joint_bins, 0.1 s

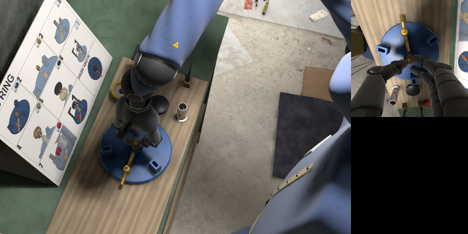R joints 136 -1 -125 122 -38 23 -158, 535 129 77, 1 0 -100, 99 12 1, 9, tips 0 -17 177, 15 16 179, -15 13 178. Torso joints 581. Camera 103 640 1428, 26 -40 -88, -78 -63 6

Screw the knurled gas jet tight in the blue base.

128 128 128 128 128 128 128 0 128 130 127 128 127 128 128 127 128 128
